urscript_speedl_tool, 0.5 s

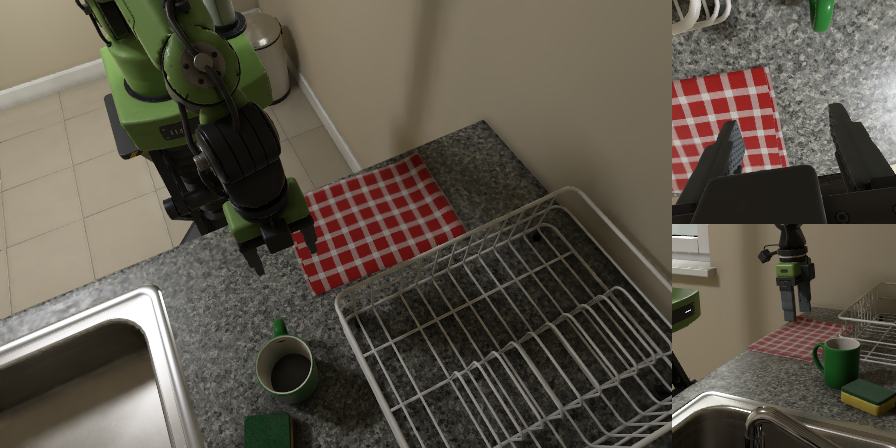R -101 547 269, 5 100 -6, -92 2 -40, 70. Camera 1598, -4 87 50, 100 5 0

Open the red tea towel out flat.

speedl(in_tool([-0.135, -0.061, 0.109, 0.01, -0.12, 0.04]), a=5)
rq_move(174)
